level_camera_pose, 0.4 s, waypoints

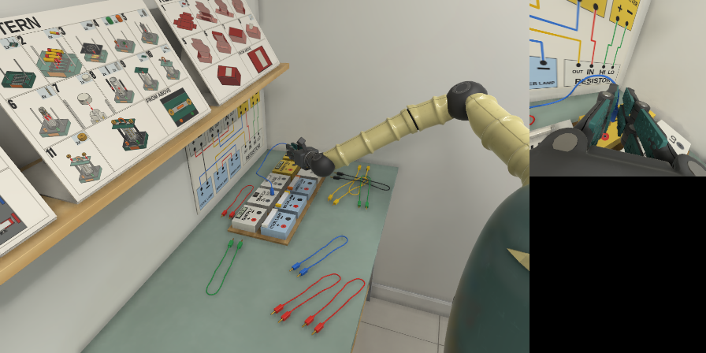R 70 686 1368, -42 17 89, 91 0 42, 11. Base. Camera 1647, -3 51 86, 100 6 0
R518671592458517589591500542011 B500500500

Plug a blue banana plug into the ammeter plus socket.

R517681593459512590591500541000
